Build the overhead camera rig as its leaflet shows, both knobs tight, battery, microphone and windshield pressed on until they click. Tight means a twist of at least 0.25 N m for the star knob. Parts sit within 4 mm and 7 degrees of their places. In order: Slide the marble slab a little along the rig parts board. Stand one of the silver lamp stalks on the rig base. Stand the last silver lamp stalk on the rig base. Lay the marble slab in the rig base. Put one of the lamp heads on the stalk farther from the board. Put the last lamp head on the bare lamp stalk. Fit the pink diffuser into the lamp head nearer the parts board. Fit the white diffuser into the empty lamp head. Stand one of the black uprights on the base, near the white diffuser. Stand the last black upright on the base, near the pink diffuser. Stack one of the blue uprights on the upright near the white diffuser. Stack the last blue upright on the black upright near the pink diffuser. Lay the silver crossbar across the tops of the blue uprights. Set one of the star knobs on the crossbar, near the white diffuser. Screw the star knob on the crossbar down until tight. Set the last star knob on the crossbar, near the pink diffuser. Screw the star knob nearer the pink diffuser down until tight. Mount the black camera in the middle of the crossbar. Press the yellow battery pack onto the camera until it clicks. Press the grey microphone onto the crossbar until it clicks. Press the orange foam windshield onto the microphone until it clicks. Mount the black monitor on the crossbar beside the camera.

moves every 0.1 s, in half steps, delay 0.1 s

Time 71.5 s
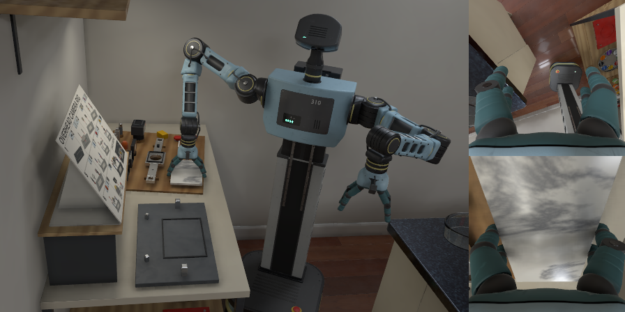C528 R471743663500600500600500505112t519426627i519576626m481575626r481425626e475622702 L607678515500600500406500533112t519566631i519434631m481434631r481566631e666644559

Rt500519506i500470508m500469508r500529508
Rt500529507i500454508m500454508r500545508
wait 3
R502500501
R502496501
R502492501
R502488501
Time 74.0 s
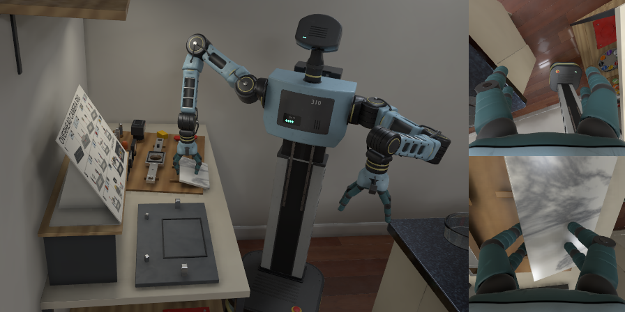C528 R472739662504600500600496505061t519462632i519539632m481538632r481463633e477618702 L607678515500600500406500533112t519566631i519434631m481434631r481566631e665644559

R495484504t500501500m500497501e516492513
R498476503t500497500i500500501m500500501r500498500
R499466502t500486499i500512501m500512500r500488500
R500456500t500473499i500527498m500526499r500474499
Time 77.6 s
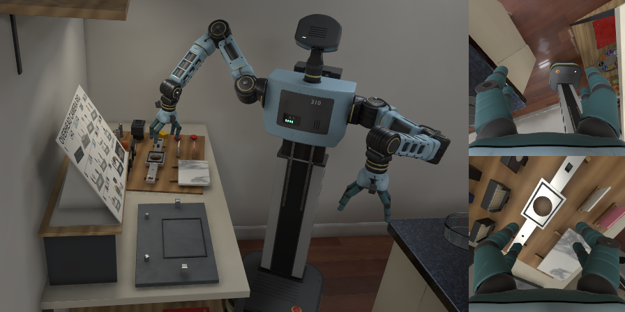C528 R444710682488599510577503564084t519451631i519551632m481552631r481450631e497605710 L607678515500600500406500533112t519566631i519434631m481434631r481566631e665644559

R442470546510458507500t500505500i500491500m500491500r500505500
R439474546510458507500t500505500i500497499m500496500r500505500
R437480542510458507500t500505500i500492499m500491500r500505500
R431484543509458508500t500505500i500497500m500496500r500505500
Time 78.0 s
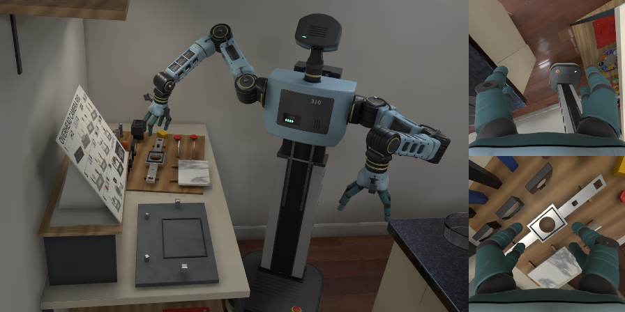C528 R433705689482598511559501581072t519457631i519545631m481546631r481455631e499610715 L607678515500600500406500533112t519566631i519434631m481434631r481566631e665644559

R426490547508458510500t500505500i500495500m500491500r500505500e489528510
R418496552506460513500t500505500i500495500m500496500r500505500
R412502555505460515500t500505500i500490500m500496500r500505500
R407512554502462516500t500505500i500495500m500495500r500505500
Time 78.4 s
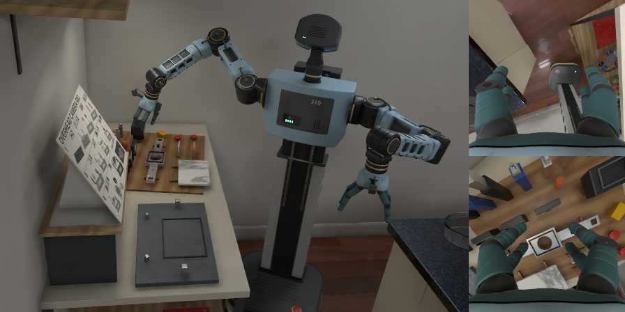C528 R420704696475596510537501593060t519463631i519540631m481539631r481461631e497614716 L607678515500600500406500533112t519566631i519434631m481434631r481566631e665644559

R406518553505462515500t500505500i500495500r500505500
R405524550505464515500t500505500i500495500m500495500r500505500
R410524546505464515500t500505500i500495500m500495500r500505500
R421520541503468514500t500504500i500495500m500495500r500505500
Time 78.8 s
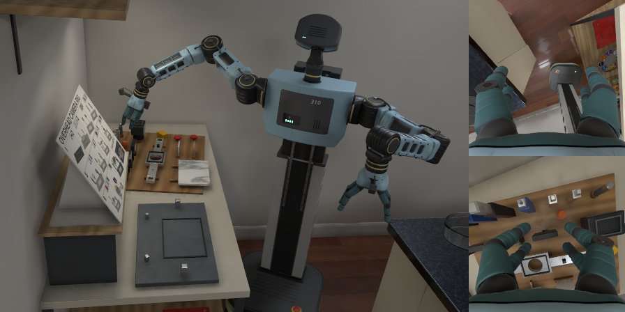C528 R405706704467594505519501598049t519468631i519534631m481535631r481465631e491623717 L607678515500600500406500533112t519566631i519434631m481434631r481566631e665644559

R433516537503474514500t500504500i500495500m500495500r500505500e472558496
R450512529502480511500i500496500m500495500r500505500
R464508519502486508500t500505499i500493499m500493499r500507499
R481504511t500511497i500484496m500483496r500516496
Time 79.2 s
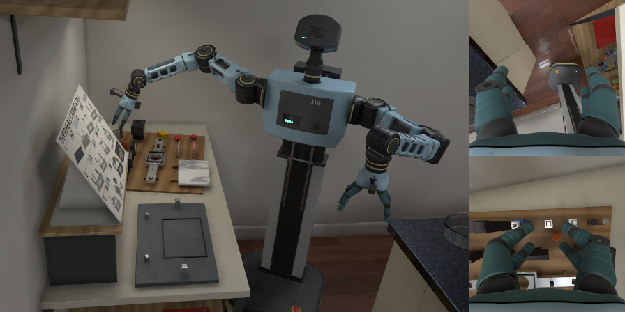C528 R391710710460592500501501600038t519473631i519528631m481529632r481471631e486633716 L607678515500600500406500533112t519566631i519434631m481434631r481566631e665645559

Rt500499500i500499500m500499500r500501500
hold
hold
Ri500504501
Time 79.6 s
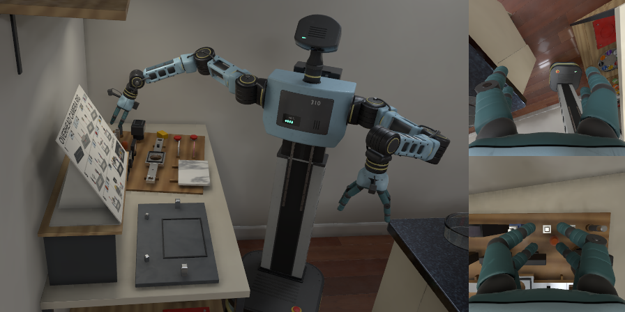C528 R389711711459591499498500600033t519474631i519524631m481524631r481476631e484635715 L607678515500600500406500533112t519566631i519434631m481434631r481566631e665645559

Ri500502500
R502504501t500501500m500500499r500501500
R503516502499500497500m500499500r500501500
R506532502501500496500t500502499i500496499m500495499r500504499
R509546501501500491500t500508498i500486497m500486497r500513497
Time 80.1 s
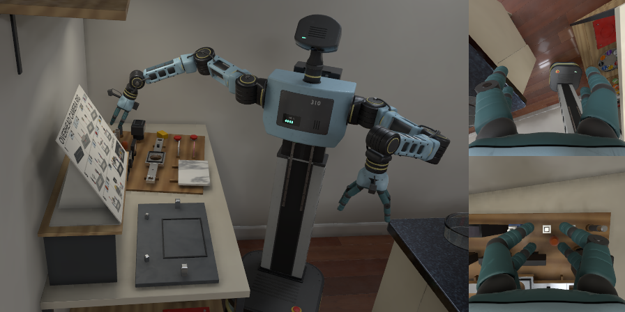C528 R389711711459591499498500600036t519474631i519526631m481526631r481474631e484635715 L607678515500600500406500533112t519566631i519434631m481434631r481566631e665645559

R507554500501500491500t500503499i500495499m500495499r500505499
R506552502501500491500t500510498i500486496m500486496r500514496
R504546501t500498502i500505502m500506502r500495502
R504540501i500506502r500494502
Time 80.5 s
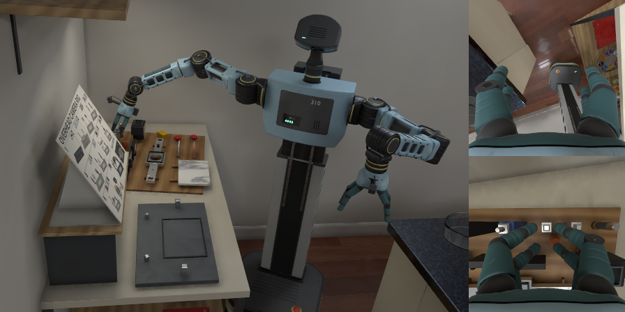C528 R390720711464593500498500600022t519479629i519518629m481517629r481483629e481639713 L607678515500600500406500533112t519566631i519434631m481434631r481566631e665645559

R504536501
R504534501500500500500
R504534501t500499500m500502500
R502530501
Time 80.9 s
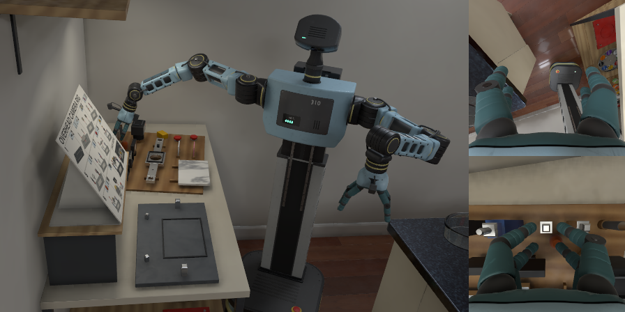C528 R391727711465594500498500600029t519477631i519523631m481523631r481477631e479642711 L607678515500600500406500533112t519566631i519434631m481434631r481566631e665645559

R502524501
hold
hold
hold
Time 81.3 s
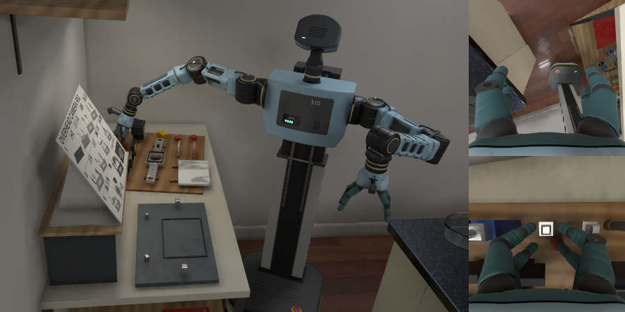C528 R390732711465594500498500600030t519477631i519523631m481524631r481477631e478644710 L607678515500600500406500533112t519566631i519434631m481434631r481566631e665645559

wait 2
Rt500501500i500499500m500499500r500501500
R504498501t500506498i500492498m500492498r500508498
Rt500505500i500495500m500495500r500505500
Rt500506499i500494499m500494499r500505499
Rt500511496i500483494m500484494r500516494
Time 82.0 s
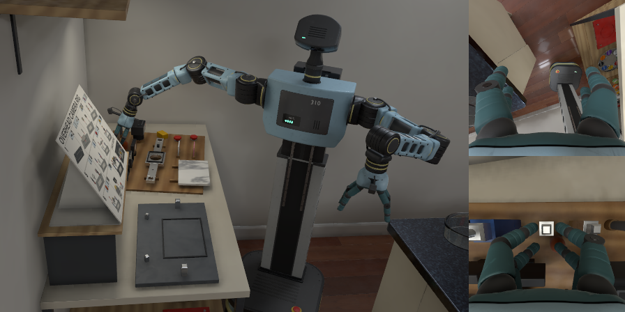C528 R391732711465594500498499600024t519480631i519520631m481520630r481480631e478644710 L607678515500600500406500533112t519566631i519434631m481434631r481566631e665645559

Rt500504501i500497501m500497501r500503501
Rt500498501i500502501m500498501r500502501
Rm500502503r500498503
Rt500509496i500485494m500489496r500511496
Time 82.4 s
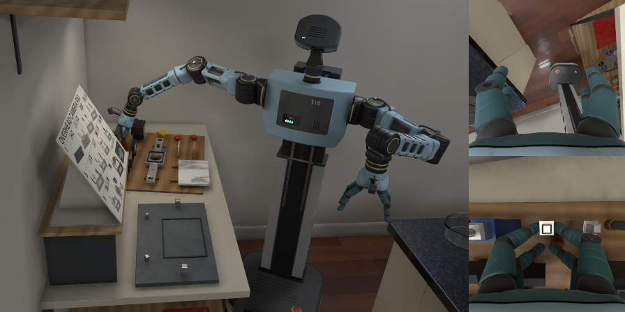C528 R391732711465594500498500600017t519483631i519517631m481512630r481488630e478644710 L607678515500600500406500533112t519566631i519434631m481434631r481566631e665645559

Rt500520491i500470485m500474486r500526486
Rt500526487i500463477m500467478r500533478
Rm500474481r500527481
Ri500464477
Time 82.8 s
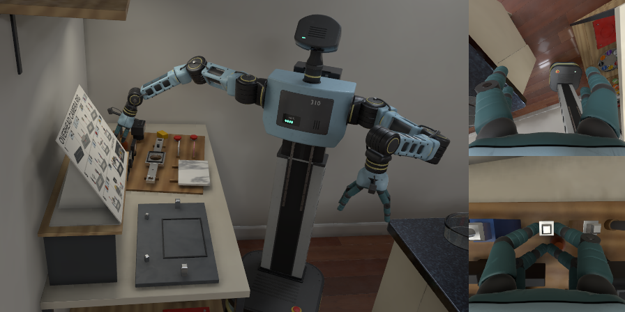C528 R391732711465594500498500600013t519485630i519515630m481505627r481495628e478644710 L607678515500600500406500533112t519566631i519434631m481434631r481566631e665645559

Rm500474482
hold
hold
R503496499
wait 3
R503486502
R503474502
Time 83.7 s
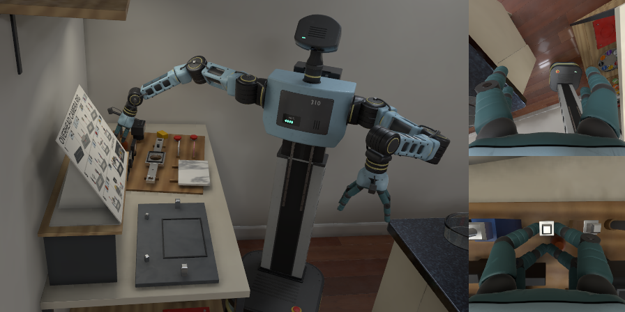C528 R391732711465594500498499600013t519485630i519515630m481505627r481495628e478644710 L607678515500600500406500533112t519566631i519434631m481434631r481566631e665645559

R506458502
R506450502
R506444502e519480515
R506446502
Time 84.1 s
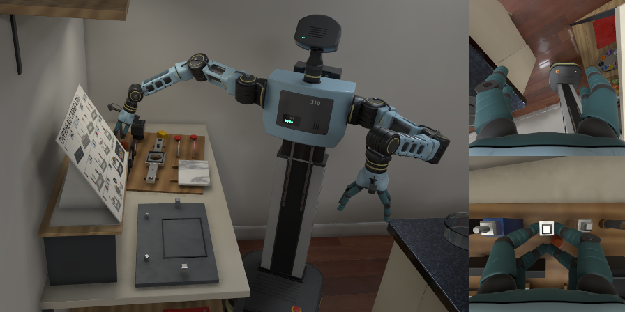C528 R391726711465594500498499600013t519485630i519515630m481505627r481495628e480641712 L607678515500600500406500533112t519566631i519434631m481434631r481566631e665645559

R506452502
R506462502
R504474501
hold
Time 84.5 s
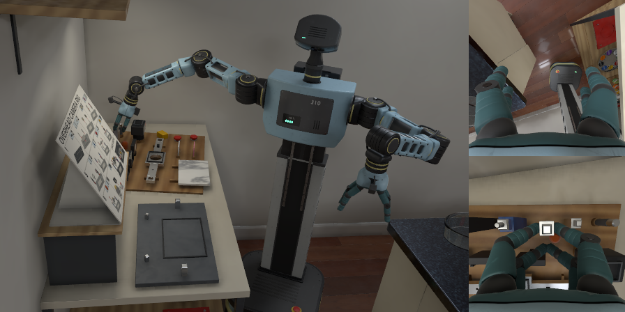C528 R392718711465594500498499600013t519485630i519515630m481505627r481495628e482638714 L607678515500600500406500533112t519566631i519434631m481434631r481566631e665645559

hold
hold
R512492496
R524484492
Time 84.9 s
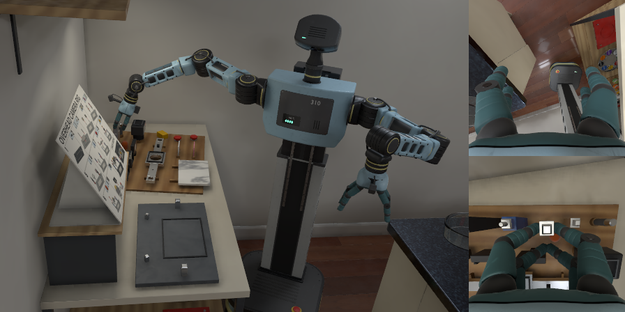C528 R392717711465594500498500600013t519485630i519515630m481505627r481495628e483637714 L607678515500600500406500533112t519566631i519434631m481434631r481566631e665645559

R540474483
R552466475
R568460465
R577456455
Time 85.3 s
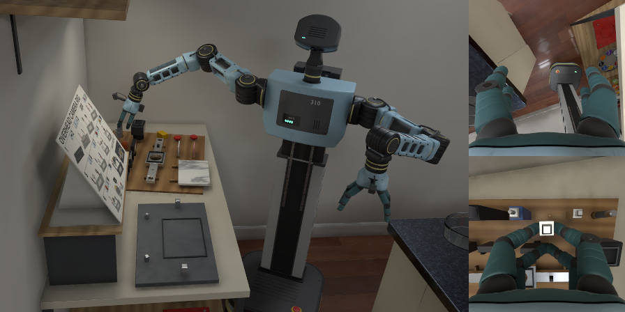C528 R398713708465594500498499600013t519485630i519515630m481505627r481495628e487632716 L607678515500600500406500533112t519566631i519434631m481434631r481566631e665645559

R580460443498496499500e554448516
R579466430
R572476418498492499500
R565484408498490499500
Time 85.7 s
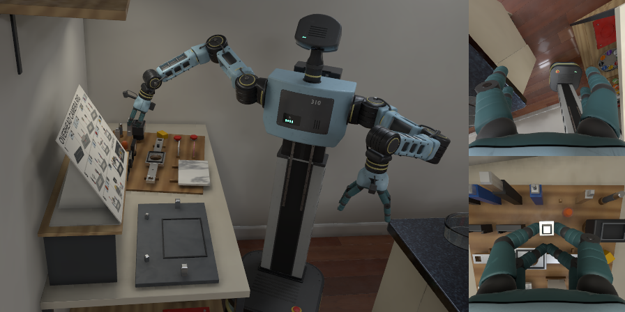C528 R411706698464593500497499600013t519485630i519515630m481505627r481495628e496622719 L607678515500600500406500533112t519566631i519434631m481434631r481566631e665644559

R559492402498486499500e507476493
R554498399498486496500
R554500399498486496500
R551500400498488499500
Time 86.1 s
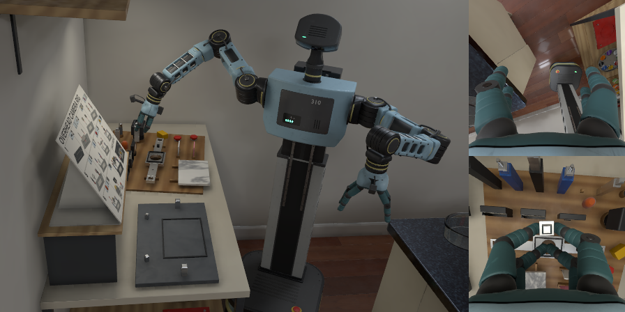C528 R421705682465594497490499599013t519485630i519515630m481505627r481495628e498617718 L607678515500600500406500533112t519566631i519434631m481434631r481566631e665644559

R552500398498488499500
R552502398498488499500e477498485
R552502398498488499500
R552502398498488499500
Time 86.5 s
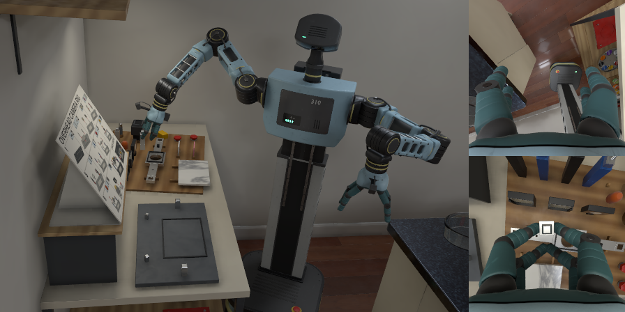C528 R430705665466594495483499599013t519485630i519515630m481505627r481495628e495614715 L607678515500600500406500533112t519566631i519434631m481434631r481566631e665644559

R549502399498488499500
R548502397498486499500
R543502397498486499500
R542502396497486501500e436534466
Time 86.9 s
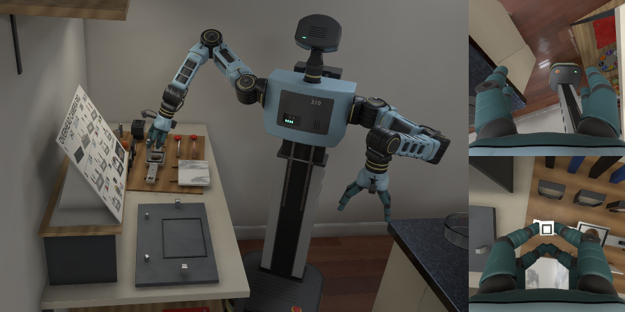C528 R438706647467594492476500597013t519485630i519515630m481505627r481495628e489616711 L607678515500600500406500533112t519566631i519434631m481434631r481566631e665644559

R538502394499488502500
R536504394499488502500
R532504392500490500500
R531506391498490499500
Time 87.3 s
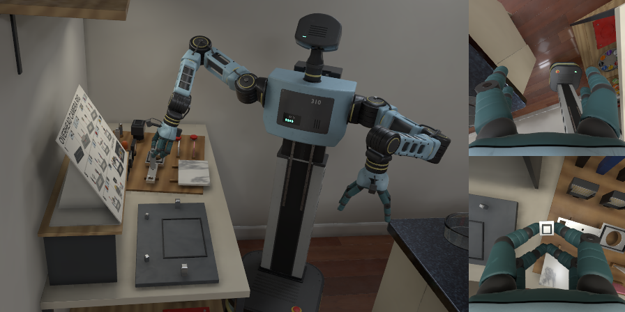C528 R445707629467594490469499595013t519485630i519515630m481505627r481495628e477622704 L607678515500600500406500533112t519566631i519434631m481434631r481566631e666644559

R529506390498490499500
R526506390499490502500
R523506391499492502500
R519506391499492502500
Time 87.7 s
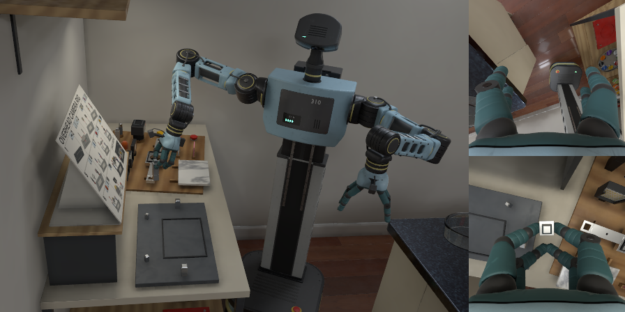C528 R450708610468594488464499593013t519485630i519515630m481505627r481495628e466632692 L607678515500600500406500533112t519566631i519434631m481434631r481566631e666644559

R517506389499492502500
R516506391499492502500
R514508390499492502500
R513508389499490502500
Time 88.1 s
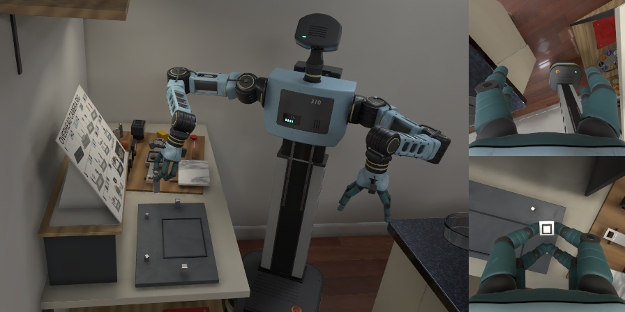C528 R452709594468594487460499592013t519485630i519515630m481505627r481495628e459646676 L607678515500600500406500533112t519566631i519434631m481434631r481566631e666644559

R514508387499490502500
R514506387499490502500
R513506389499492502500
R510508390499492502500
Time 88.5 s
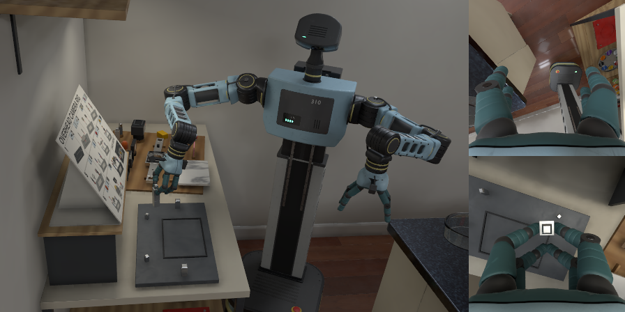C528 R455711572469594486455499589013t519485630i519515630m481505627r481495628e460658658 L607678515500600500406500533112t519566631i519434631m481434631r481566631e666644559

R512508391498492503500
R512510391498490503500
R512508393498490503500
R510508397498490503500
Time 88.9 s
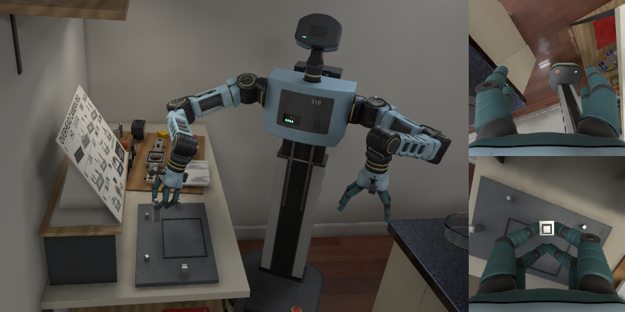C528 R457713553470594485451498587013t519485630i519515630m481505627r481495628e465664640 L607678515500600500406500533112t519566631i519434631m481434631r481566631e666644559

R507508409498492503500
R500510423498494503500t500523489i500463476
R493514438
R489518447
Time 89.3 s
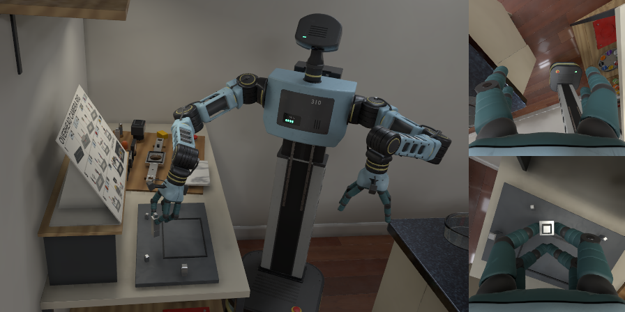C528 R458715539470594484448498585013t519485630i519515630m481505627r481495628e473665625 L607678514500600500406500533112t519566631i519434631m481434631r481566631e666644559

R483524453
R481526456
R481524464
R484520473
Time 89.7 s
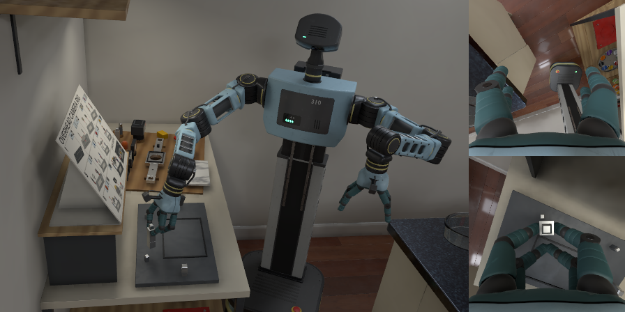C528 R456719529470594484447498585013t519485630i519514630m481505627r481495628e480664615 L607678515500600500406500533112t519566631i519434631m481434631r481566631e666644559

R487512487
hold
hold
hold
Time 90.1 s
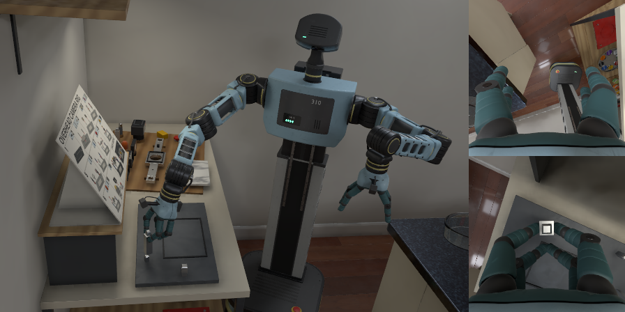C528 R455722526470594483447498585013t519485630i519514630m481505627r481495628e485663611 L607678515500600500406500533112t519566631i519434631m481434631r481566631e666644559

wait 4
R499498504
hold
hold
R499500504500498500500
R498504503498496499500
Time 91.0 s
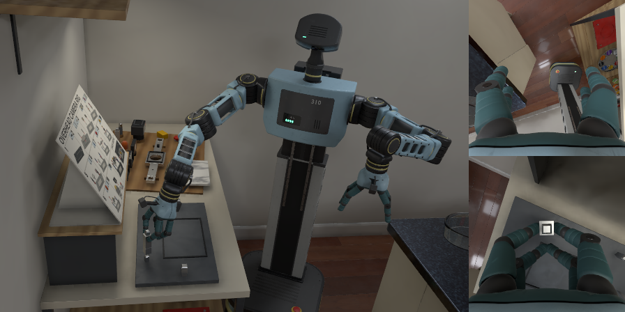C528 R454722526469594483447498585013t519485630i519514630m481505627r481495628e485663611 L607678515500600500406500533112t519566631i519434631m481434631r481566631e666644559

R498508503
R498510503
R499510504
R501512506
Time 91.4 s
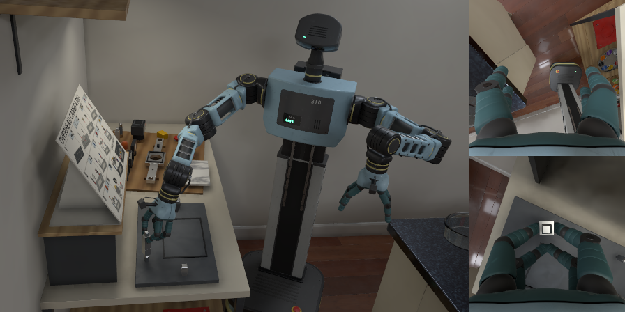C528 R454723526470594482446499584013t519485630i519514630m481505627r481495628e484664611 L607678515500600500406500533112t519566631i519434631m481434631r481566631e666644559

R502512504
R502512504
R501512503
R499510504
